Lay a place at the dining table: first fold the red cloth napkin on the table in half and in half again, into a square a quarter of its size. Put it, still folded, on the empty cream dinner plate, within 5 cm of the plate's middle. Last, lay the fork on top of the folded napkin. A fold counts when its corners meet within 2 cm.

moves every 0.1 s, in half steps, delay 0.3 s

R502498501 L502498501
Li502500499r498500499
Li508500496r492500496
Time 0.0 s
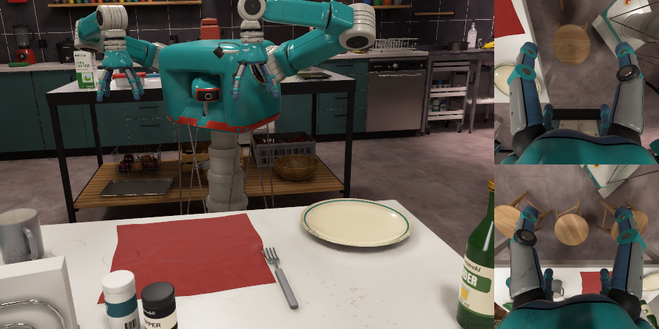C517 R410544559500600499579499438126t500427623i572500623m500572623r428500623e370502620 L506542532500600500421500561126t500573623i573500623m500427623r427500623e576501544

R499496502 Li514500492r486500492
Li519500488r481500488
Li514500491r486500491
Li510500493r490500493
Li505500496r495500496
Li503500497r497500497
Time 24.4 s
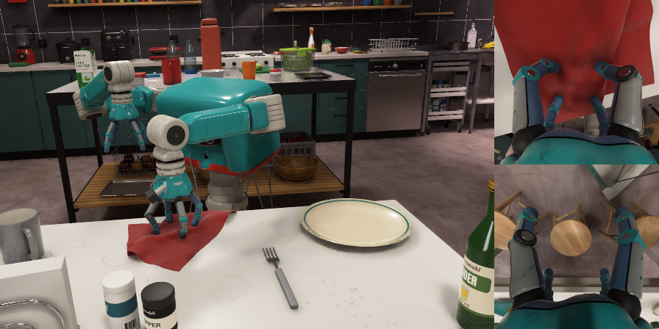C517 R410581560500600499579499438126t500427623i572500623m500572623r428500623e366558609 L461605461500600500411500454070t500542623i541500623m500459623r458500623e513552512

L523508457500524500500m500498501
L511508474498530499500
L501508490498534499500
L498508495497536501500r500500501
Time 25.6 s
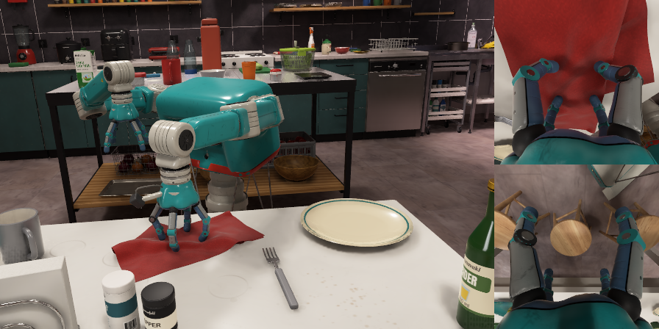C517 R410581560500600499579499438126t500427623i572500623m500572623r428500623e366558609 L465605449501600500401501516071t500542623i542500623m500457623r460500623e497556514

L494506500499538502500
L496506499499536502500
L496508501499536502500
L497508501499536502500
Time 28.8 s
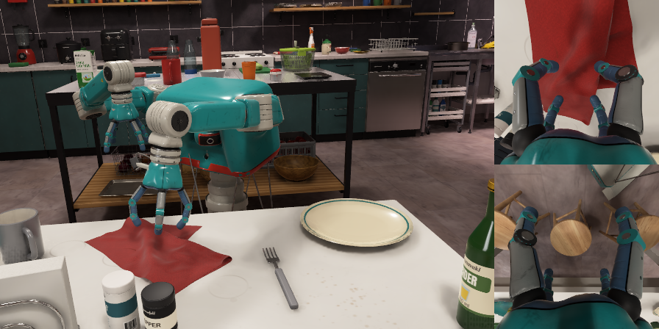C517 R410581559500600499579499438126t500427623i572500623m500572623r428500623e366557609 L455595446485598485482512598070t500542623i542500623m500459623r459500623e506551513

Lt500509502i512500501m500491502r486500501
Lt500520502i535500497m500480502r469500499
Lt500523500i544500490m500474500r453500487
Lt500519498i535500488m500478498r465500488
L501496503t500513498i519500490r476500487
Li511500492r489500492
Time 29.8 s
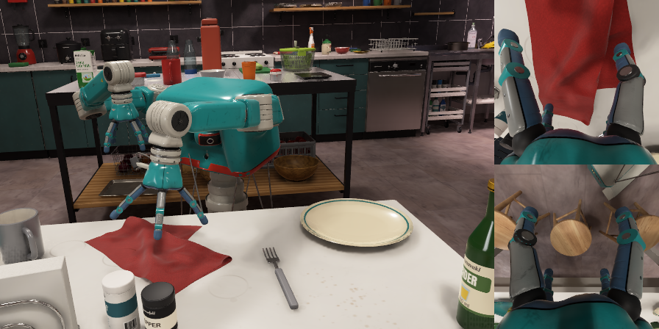C517 R410581560500600499579499438126t500427623i572500623m500572623r428500623e366557609 L455595446485598485482512598126t500572624i592500612m500428624r407500611e506551513

L490488518504468501500t500490499m500511499
L491488520506466502500t500492499m500510499
L492488518506464502500t500493500m500511500
L490488518506464502500t500494500m500512500
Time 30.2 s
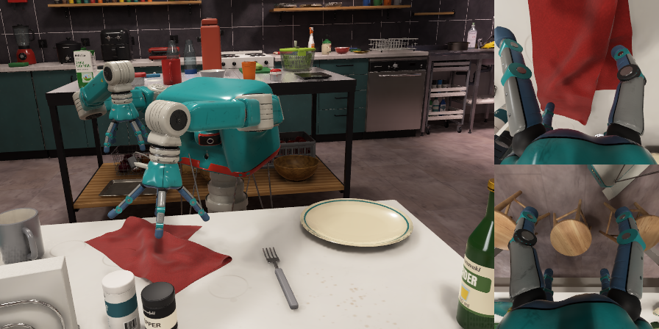C517 R410581559500600499579500438126t500427623i572500623m500572623r428500623e366557609 L455595447486598485475511596117t500565624i593500611m500435624r403500608e506550513

L489488519506466502500t500494500m500512500
L490488518504466501500t500494500m500512500
L492488516504466501500t500493500m500512500
L490488518506466502500t500492500m500512500
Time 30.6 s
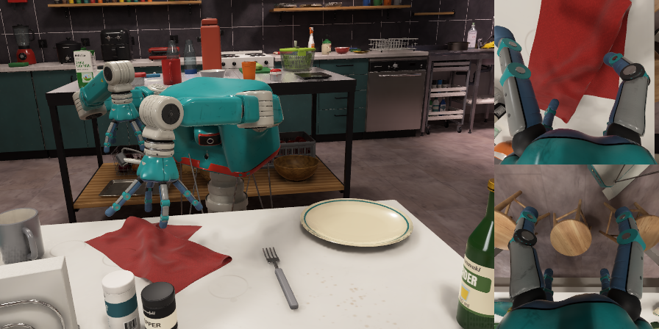C517 R410581559500600499579500438126t500427623i572500623m500572623r428500623e366557609 L452593451489598485449507586094t500556623i594500611m500448623r404500608e506548513

L490488518506464502500t500492500m500511500
L489488519504464499500t500492500m500505500
L489488519504466499500t500489500m500504500
L492488518506466502500t500488500
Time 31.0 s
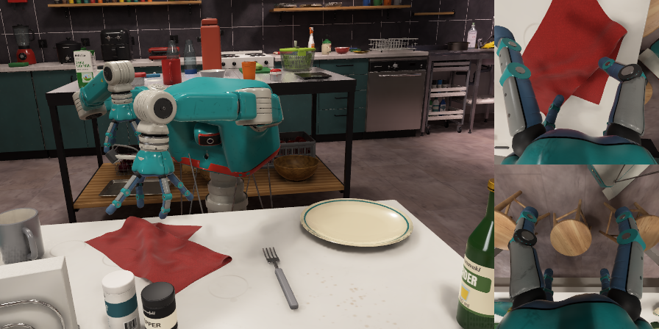C517 R410581559500600499579500438126t500427623i572500623m500572623r428500623e366557609 L450591455491599486428503570072t500547623i594500611m500462623r404500608e505547513

L492488518506466502500t500492498i501500499m500514496r501500501
L490488518506466502500t500497500i502500498m500501500r501500500
L490488518504466501500t500491498m500510497
L490488518504466501500t500499501i503500497m500495502r499500499
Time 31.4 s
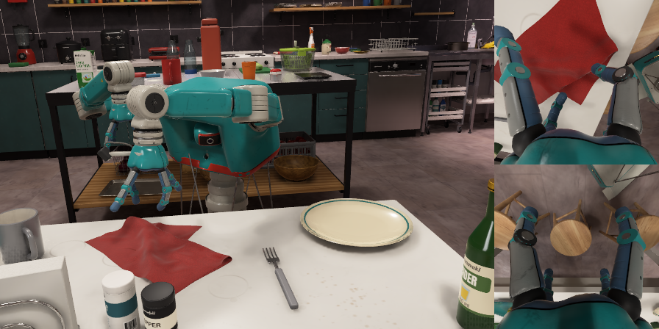C517 R410581559500600499579499438126t500427623i572500623m500572623r428500623e366557609 L448589459494599488412500548053t500535623i594500610m500469623r404500608e504545514

L489488519506464502500m500495501r498500498
L490488518506464502500t500503501i502500498r498500498
L492488518504466501500r497500497
L492488518504466501500r498500498
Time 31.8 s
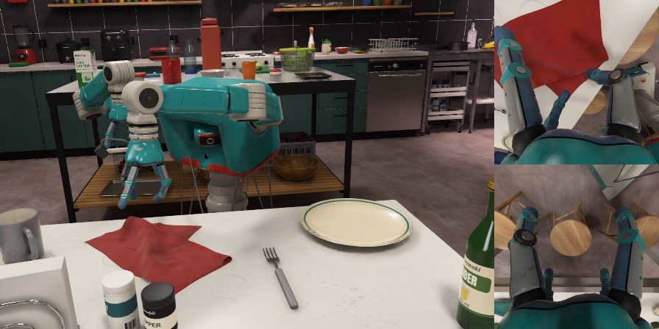C517 R410581560500600499579500438126t500427623i572500623m500572623r428500623e366557609 L445587463496599491402498520040t500528623i594500611m500474622r406500611e501544515

L492488518506466502500i502500498
L490488518506466502500
L493490514504474501500r498500498
L497494508502488501500i502500498
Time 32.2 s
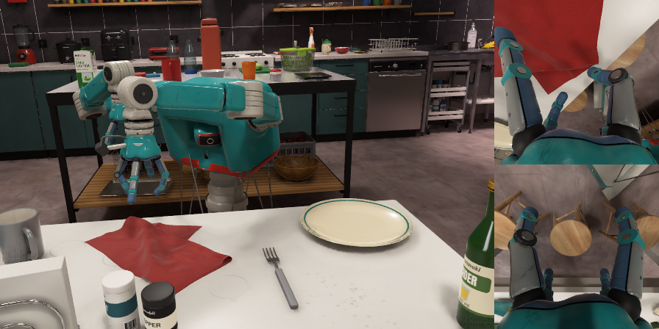C517 R410581560500600499579499438126t500427623i572500623m500572623r428500623e366557609 L443585466497600493400496496047t500530623i593500611m500470623r407500611e500543515

Lr498500498
Li504500496r496500496
hold
L501508498501508498500t500497499m500504499
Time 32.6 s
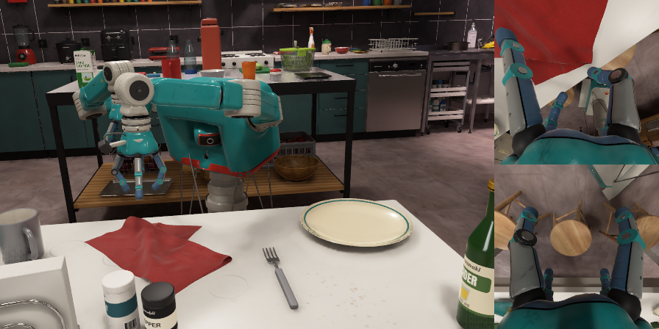C517 R410581559500600499579500438126t500427623i572500623m500572623r428500623e366557609 L441584469497600495403496477047t500530623i592500613m500470623r408500612e499542516

L498530493503520497500t500487495i503500498m500518493r497500498
L497546490506530496500t500496499i504500496m500505499r496500496
L497550490506534496500t500488496i502500498m500517494r498500498
L498548493503526497500t500505503i503500497m500493504r497500497
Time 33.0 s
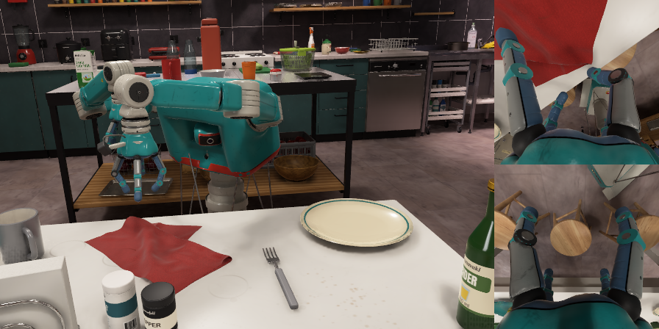C517 R410581560500600499579499438126t500427623i572500623m500572623r428500623e366557609 L441585469497600496402497482043t500528623i592500612m500472622r408500612e498543516

L499546497501514498500
L501542498m500490504
L500532500500502500500
L500520500t500501500
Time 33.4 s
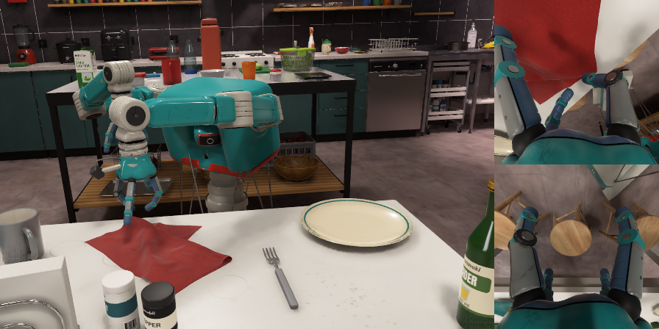C517 R410581560500600499579499438126t500427623i572500623m500572623r428500623e366558609 L441597467500600500400500502027t500522622i595500609m500481621r405500609e494549516

L501508503
L501500503
hold
hold
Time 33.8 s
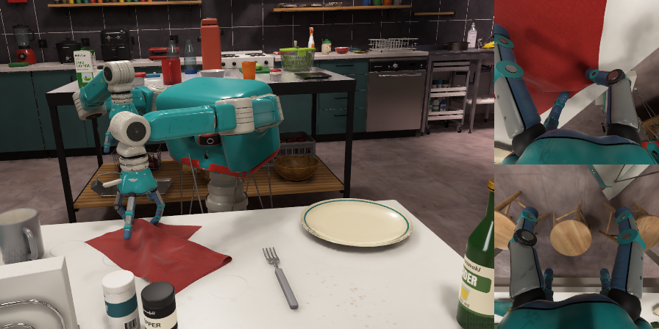C517 R410581559500600499579499438126t500427623i572500623m500572623r428500623e366557609 L440604467500600500400500504039t500527623i596500608m500474623r404500608e494553515

hold
L501502503
L501504503
L502506501
L500504500
hold
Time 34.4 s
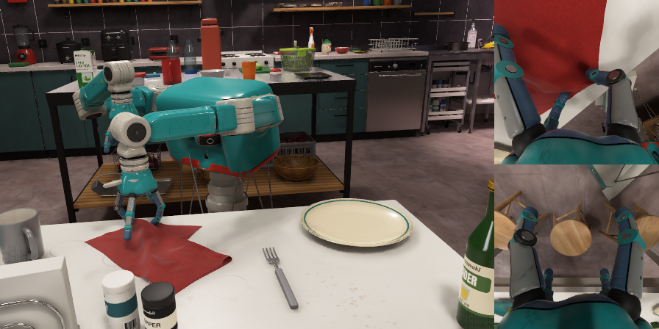C517 R410581560500600499579499438126t500427623i572500623m500572623r428500623e366557609 L440604467500600500400500504039t500527623i596500608m500474623r404500608e494553515

Lm500499500
hold
hold
L502502501
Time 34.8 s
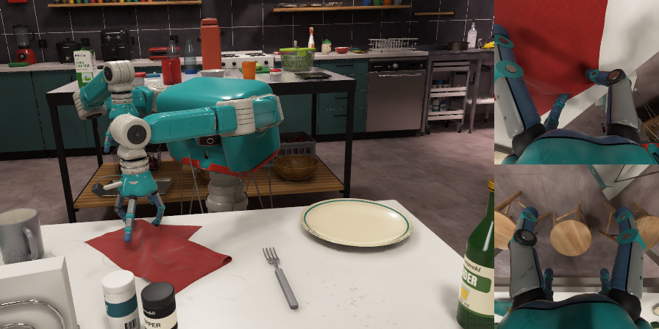C517 R410581560500600499579499438126t500427623i572500623m500572623r428500623e366557609 L440605467500600500400500504039t500526623i596500608m500474623r404500608e494554515

L502504501
hold
L502506501m500499501
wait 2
Lt500496500m500504500
hold
Lt500496500
L502506501t500496501m500503501
Lm500503501
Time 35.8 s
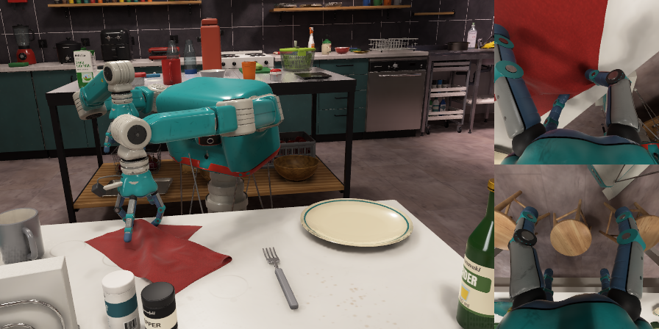C517 R410581560500600499579499438126t500427623i572500623m500572623r428500623e366558609 L440605467500600500400500504035t500524623i596500608m500475623r404500608e495554515

Lt500496501m500503501
L502508501t500496500m500504500
Lt500495500m500504500
Lt500496500m500504500
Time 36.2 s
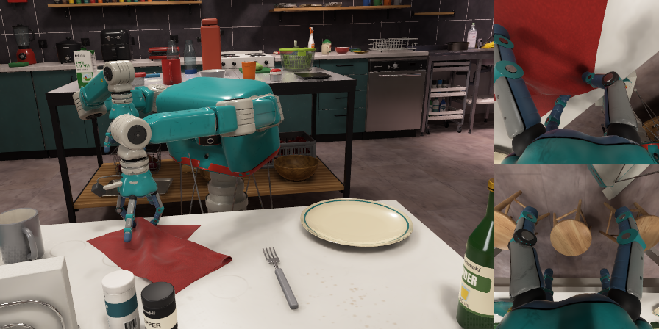C517 R410581560500600499579499438126t500427623i572500623m500572623r428500623e366558609 L440605467500600500400500504026t500519623i596500608m500480623r404500608e495554515

Lt500497501m500503501
Lt500497501m500503501
Lt500497501m500503501
Lt500497501m500503501
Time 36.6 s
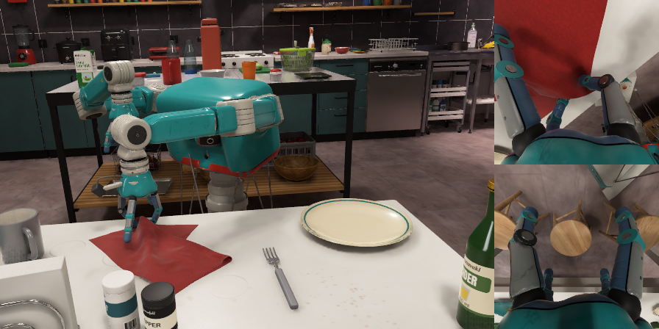C517 R410581560500600499579499438126t500427623i572500623m500572623r428500623e366558609 L440605467500600500400500504014t500512622i596500608m500485622r404500608e495554515

Lt500497501m500503501
Lt500497501m500503501
Lt500496501m500504501
Lt500496500m500504500
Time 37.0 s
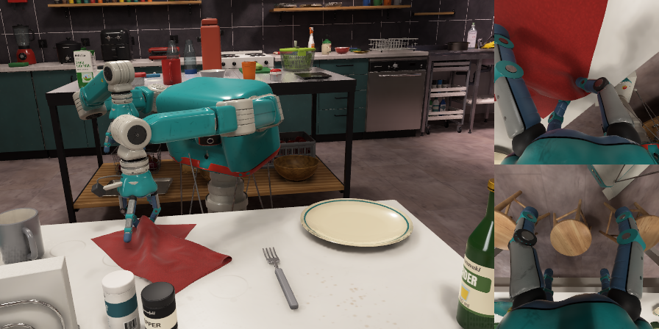C517 R410581560500600499579499438126t500427623i572500623m500572623r428500623e366558609 L440605467500600500400500504004t500507623i596500608m500490622r404500608e494554515

L502508501t500493496i499500501m500510495r501500501
Lt500479485i497500503m500528479r503500503
L504508501t500470473i495500504m500540460r505500504
Lt500467469i495500504m500542454r505500504
Li495500504m500541455r505500504
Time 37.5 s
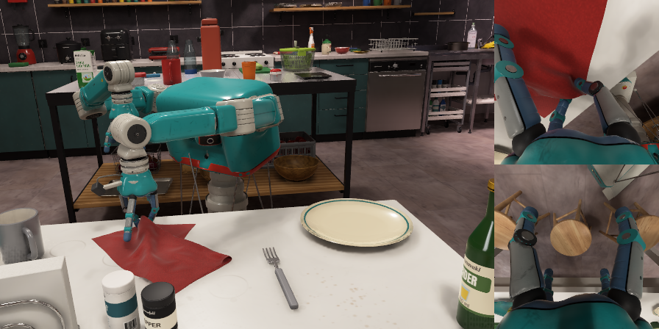C517 R410581560500600499579499438126t500427623i572500623m500572623r428500623e366558609 L440605467500600500400500504000t500505624i596500608m500491624r404500608e494554515

Li495500504r505500504
Li494500504r505500504
Li494500504m500541456r506500504
L502490505i494500504r506500504
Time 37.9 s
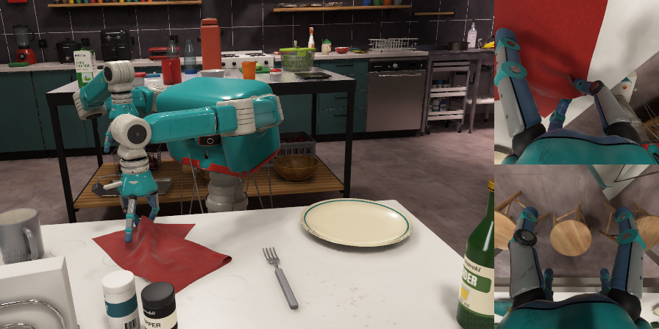C517 R410581560500600499579499438126t500427623i572500623m500572623r428500623e366558609 L440605467500600500400500504000t500504623i591500613m500492623r409500613e495554515

L506478513500502500500i494500503r506500503
L510456520i494500503r505500503
L516434527500504500500r504500502
L525422532500508500500i495500502r504500502
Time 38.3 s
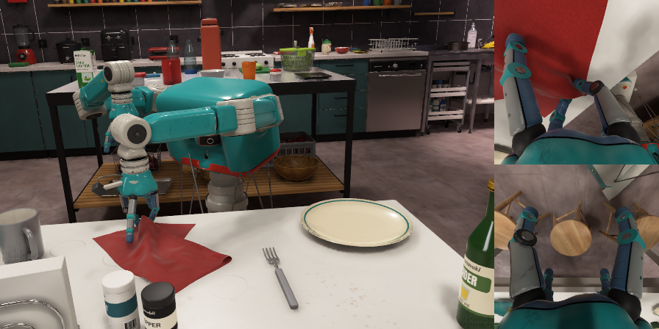C517 R410581559500600499579499438126t500427623i572500623m500572623r428500623e366558609 L441605467500600500400500504000t500504623i584500617m500492623r415500617e495553515

L537420534500512500500
L555424532500516500500r503500501
L569434528502520501500
L582454520503518499500r502500501
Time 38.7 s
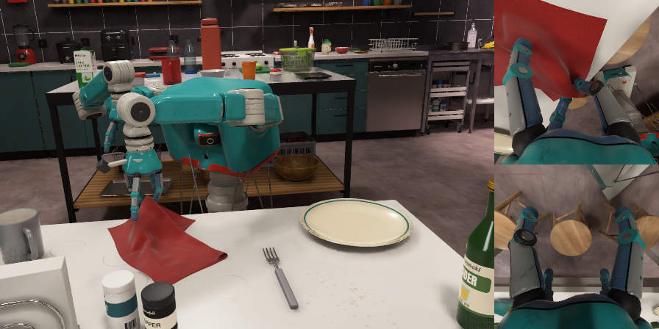C517 R410581560500600499579499438126t500427623i572500623m500572623r428500623e366557609 L444592472500600500400500508000t500504623i578500620m500492623r421500620e503546514

L590476510501512498500
L597496502500508500500
L601510497500506500500
L598520498501504503500
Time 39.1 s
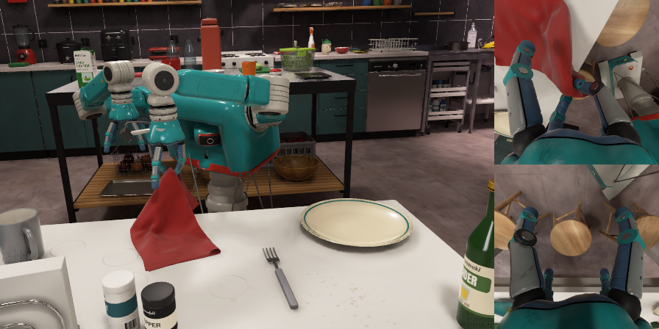C517 R410581560500600499579499438126t500427623i572500623m500572623r428500623e366557609 L458579478500600500402500521000t500504623i576500621m500492623r424500622e519540515

L595526501503498510500
L594534503504494512500
L592540504504494514500
L583544504504492514500
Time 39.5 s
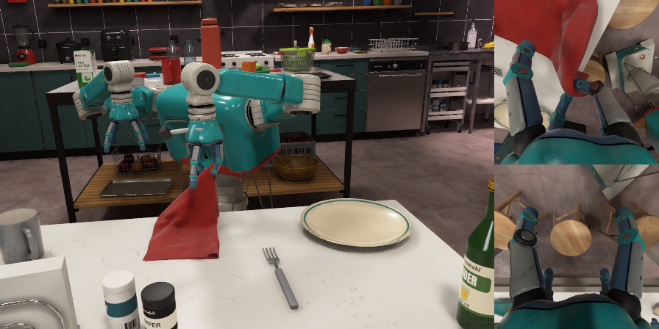C517 R410581559500600499579499438126t500427623i572500623m500572623r428500623e366558609 L480580478499600500403499526000t500504623i576500621m500492623r425500622e539541517

L575546505503488516500
L562544505504488514500
L550536503502490511500
L532524500501492509500
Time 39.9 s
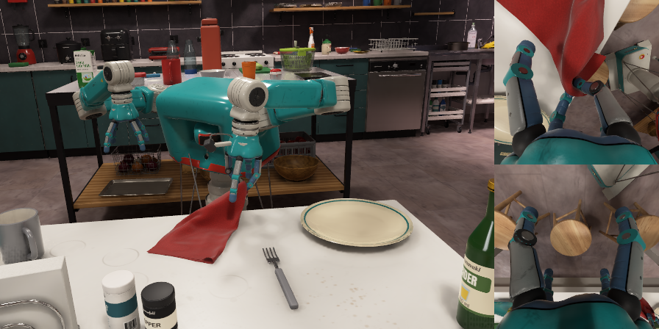C517 R410581560500600499579499438126t500427623i572500623m500572623r428500623e366558609 L499589478489599502403489521000t500504623i576500621m500492623r425500622e558543526

L515510501
L504500501
hold
hold
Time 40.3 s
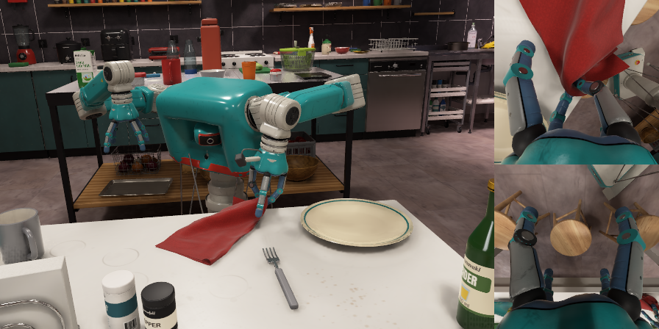C517 R410581559500600499579499438126t500427623i572500623m500572623r428500623e366558609 L510598479480598503403480512000t500504624i576500621m500492623r425500622e567543533

hold
L506486506499516497500
L513476511498530495500
L517472512498536495500
L517472512498536495500
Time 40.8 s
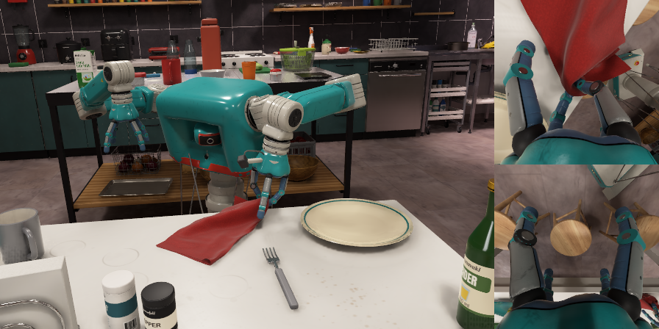C517 R410581559500600499579500438126t500427623i572500623m500572623r428500623e366558609 L511597479480598504403480517000t500504624i576500621m500492623r425500622e568543533

L516472514498534495500
L514476513498532495500
L510484508499520496500
L503492503
